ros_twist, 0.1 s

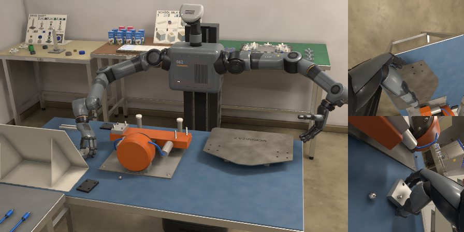R 624 -406 19, 27 -18 -94, 57 82 1, 74, tips 17 2 124, 28 92 125, 6 92 125, -13 40 67. L 436 580 160, 41 -88 -26, 10 -24 97, 96, tips 17 13 122, 29 -106 123, 6 -107 125, -18 -107 121. Base. Camera 2174 516 990, -87 -27 -41, -28 96 -3

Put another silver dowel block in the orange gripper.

right_twist: {linear: {x: 0.000, y: 0.000, z: 0.010}, angular: {x: 0.00, y: 0.00, z: 0.00}}
right_gripper: {position: 0.065}
right_thumb: {thumb_x: 0.000, thumb_y: 0.000, thumb_z: 0.000}
right_index: {index_x: 0.000, index_y: 0.000, index_z: 0.000}
right_middle: {middle_x: 0.000, middle_y: 0.000, middle_z: 0.000}
right_ring: {ring_x: 0.000, ring_y: 0.000, ring_z: 0.000}
left_twist: {linear: {x: 0.000, y: 0.000, z: 0.000}, angular: {x: 0.00, y: 0.00, z: 0.00}}
left_gripper: {position: 0.096}
left_thumb: {thumb_x: 0.000, thumb_y: 0.000, thumb_z: 0.000}
left_index: {index_x: 0.000, index_y: 0.000, index_z: 0.000}
left_middle: {middle_x: 0.000, middle_y: 0.000, middle_z: 0.000}
left_ring: {ring_x: 0.000, ring_y: 0.000, ring_z: 0.000}
cmd_vel: {linear: {x: 0.000, y: 0.000}, angular: {z: 0.00}}
